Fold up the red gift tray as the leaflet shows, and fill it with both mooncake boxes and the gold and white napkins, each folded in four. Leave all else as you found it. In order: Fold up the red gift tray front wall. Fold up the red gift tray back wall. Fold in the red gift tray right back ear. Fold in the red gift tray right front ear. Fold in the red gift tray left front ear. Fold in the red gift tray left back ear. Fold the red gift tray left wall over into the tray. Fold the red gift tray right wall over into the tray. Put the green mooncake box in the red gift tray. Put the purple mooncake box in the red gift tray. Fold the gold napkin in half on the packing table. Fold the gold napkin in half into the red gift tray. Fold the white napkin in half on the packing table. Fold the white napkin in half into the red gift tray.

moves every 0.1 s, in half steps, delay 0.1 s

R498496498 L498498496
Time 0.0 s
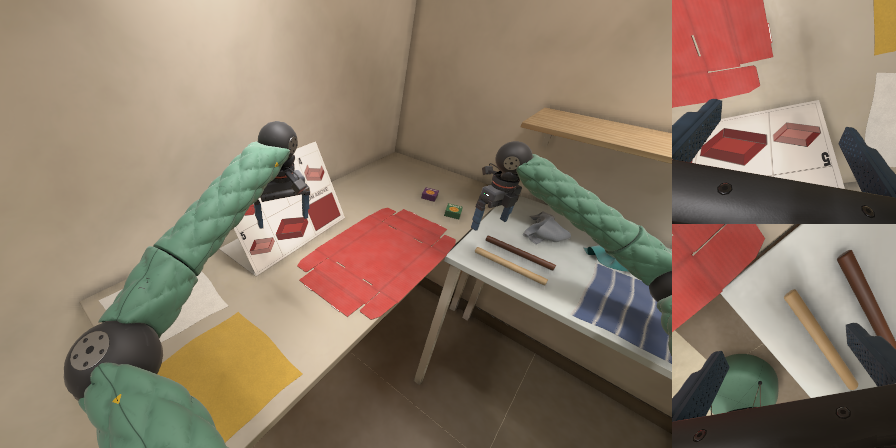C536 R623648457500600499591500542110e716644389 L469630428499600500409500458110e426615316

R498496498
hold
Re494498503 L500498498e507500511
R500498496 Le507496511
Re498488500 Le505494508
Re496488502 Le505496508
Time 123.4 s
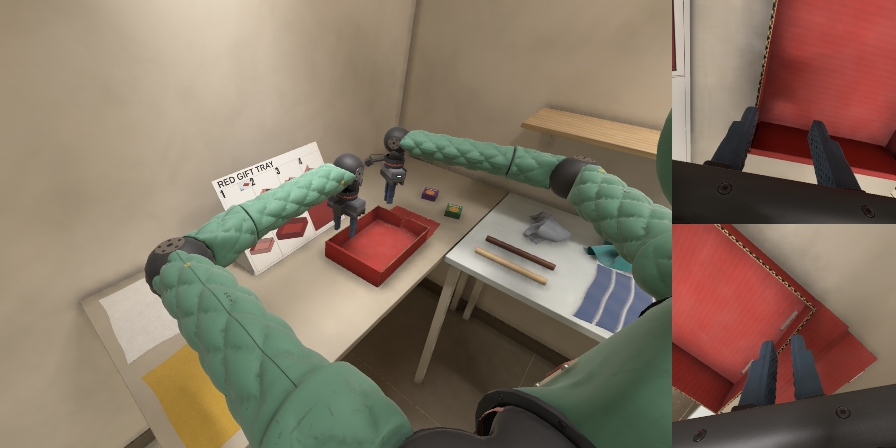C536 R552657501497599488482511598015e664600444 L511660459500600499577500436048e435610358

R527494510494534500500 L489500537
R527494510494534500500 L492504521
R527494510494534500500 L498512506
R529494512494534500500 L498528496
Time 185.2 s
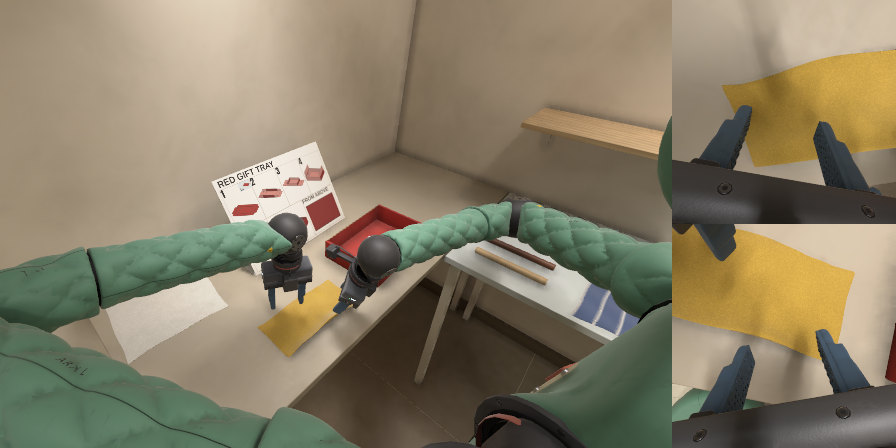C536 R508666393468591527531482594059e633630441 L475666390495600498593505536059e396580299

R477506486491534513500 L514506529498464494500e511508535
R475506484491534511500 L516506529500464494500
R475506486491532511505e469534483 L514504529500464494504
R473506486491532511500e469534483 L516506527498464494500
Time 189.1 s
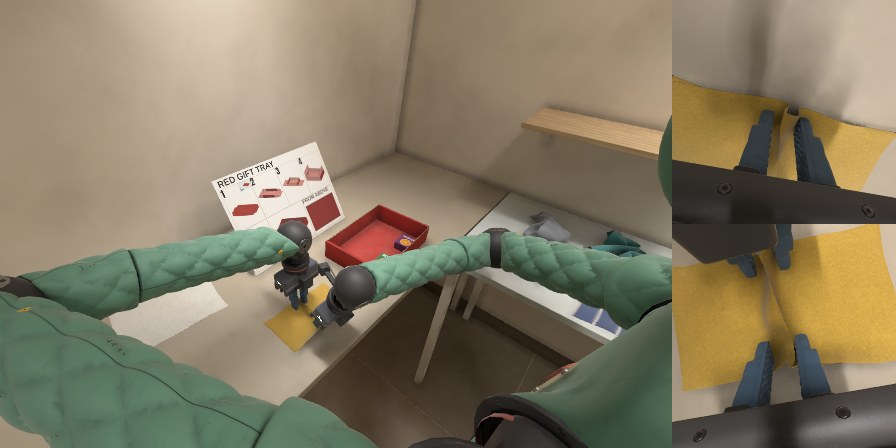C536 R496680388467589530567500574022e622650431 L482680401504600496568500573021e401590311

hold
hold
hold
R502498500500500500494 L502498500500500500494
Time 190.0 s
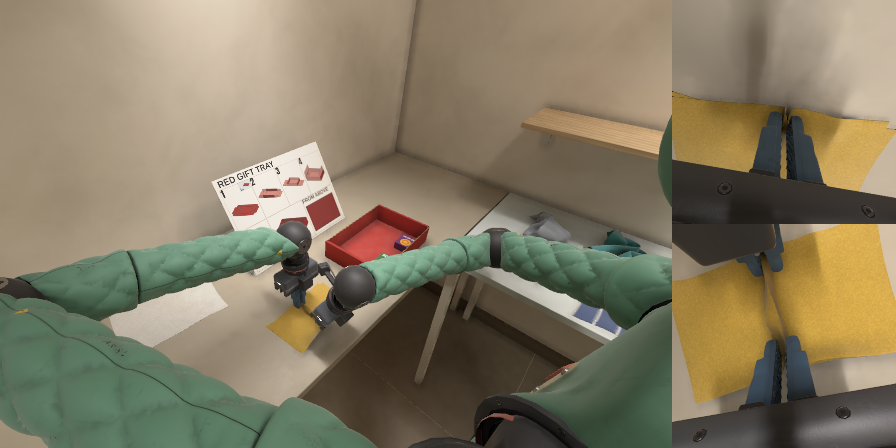C536 R496680388467589530567500574007e622650431 L482680401505600496568500573007e401590311

hold
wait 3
R502488498e498490504 L502486500e503492510
R502474498 L502472500
R502454498 L504454500
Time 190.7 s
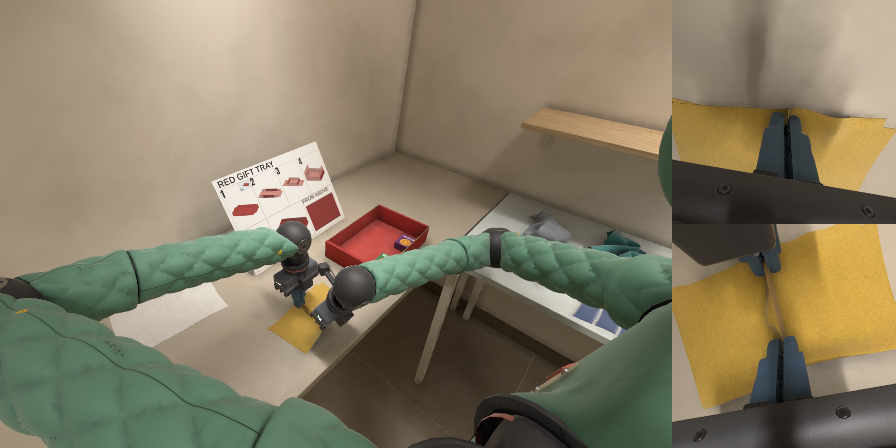C536 R496680388467589530567500574003e622650432 L482680401505600496568500573003e401589311

R502442498 L502442498
R502428498 L502430500
R502424498e483466515 L502426500
R502424500e483462515 L502424502
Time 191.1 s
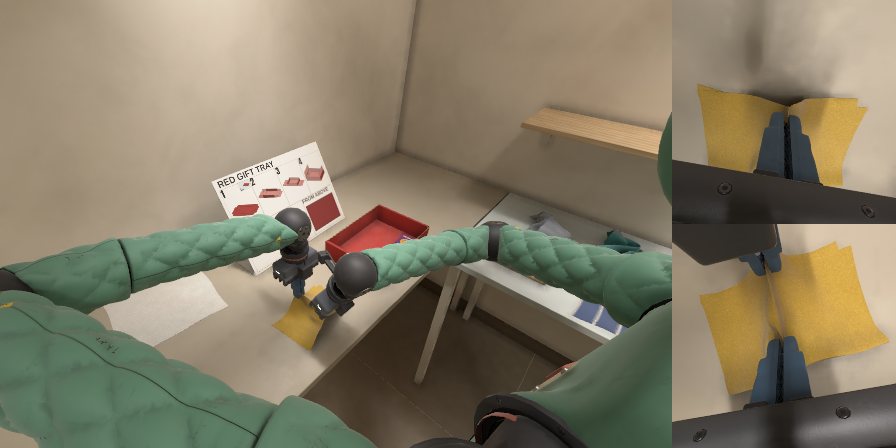C536 R496669388467589530567500574003e619645433 L482669401505600497568499573003e400584309

R502426502e485462515 L502426502
R502426504 L502426504
R504430504 L502430504e505470506
R503438506 L501436508
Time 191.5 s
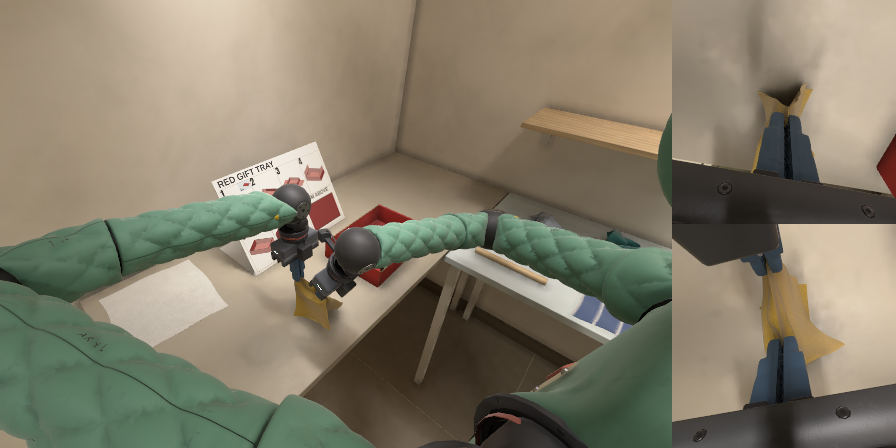C536 R496654388467589530567500574003e616637437 L482654402505600496568499573003e400578308

R501444508e497452518 L501442508
R501454508e498444520 L501454508
R502464506e501450516 L502464506
R504478502e503472508 L502478504
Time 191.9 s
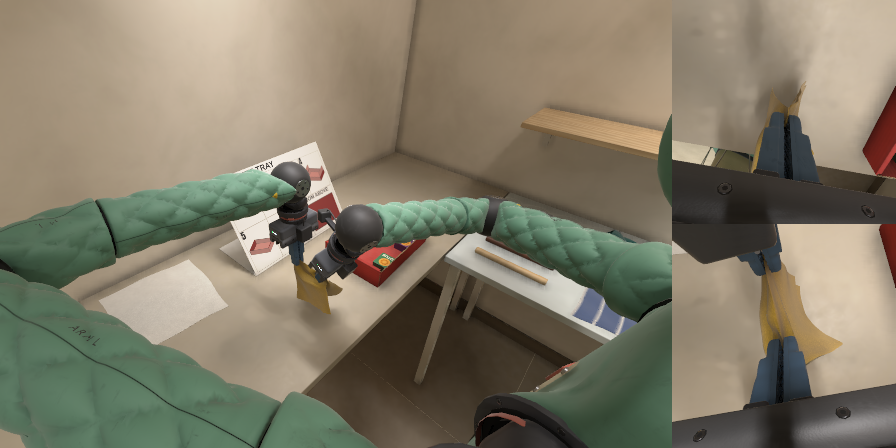C536 R496643390467589530567500574003e614627440 L481643403505600496568499573003e400572308

hold
hold
hold
hold
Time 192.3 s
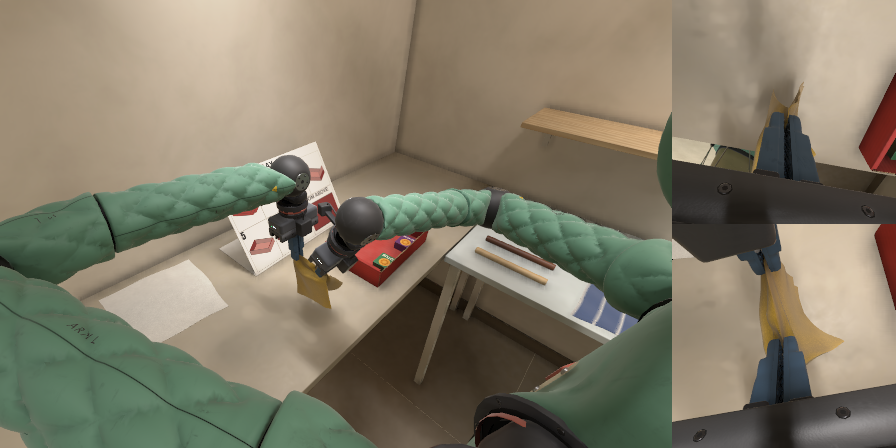C536 R496640390467589530567500574003e614623441 L481640404505600496568500573003e401571308

R502498498
hold
hold
hold
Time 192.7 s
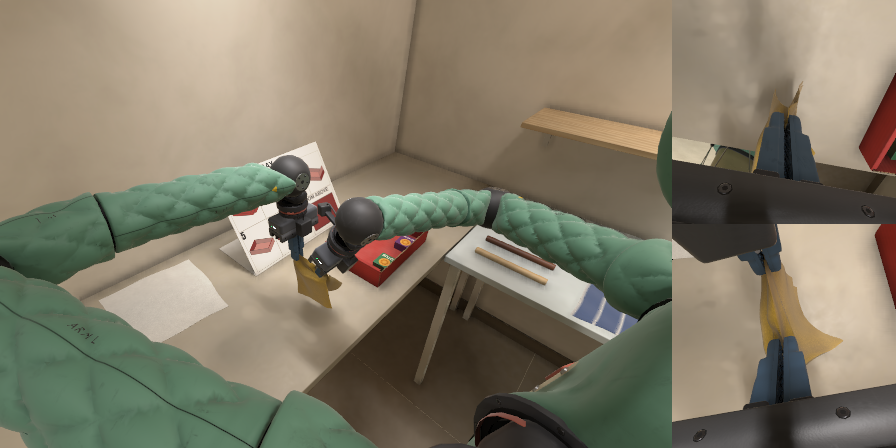C536 R496640391467589530567500574003e614623441 L481640404505600496568500573003e401571308

hold
hold
hold
hold
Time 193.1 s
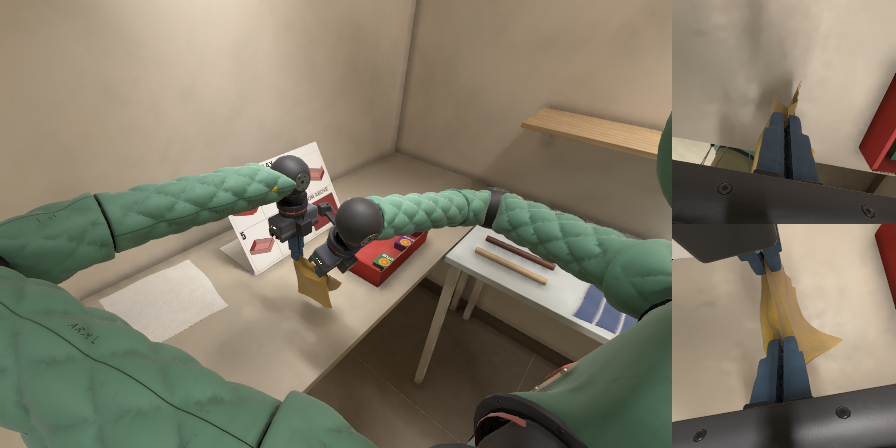C536 R496640391467589530567500574003e614623441 L481640404505600496568500573003e401571308

Re504496502
Re505470508
Re509446515
Re511432517
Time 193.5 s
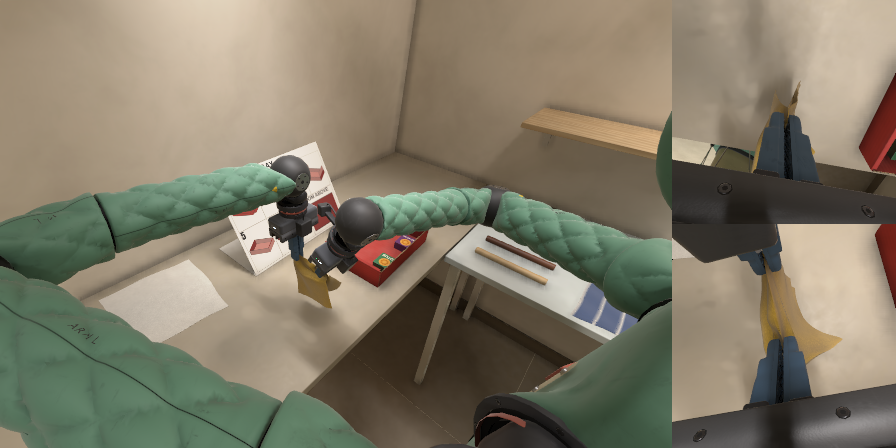C536 R496641390467589530567500574003e614620442 L481640404505600496568500573003e401571308

Re509430515
Re509432513
Re503432508
Re507432509
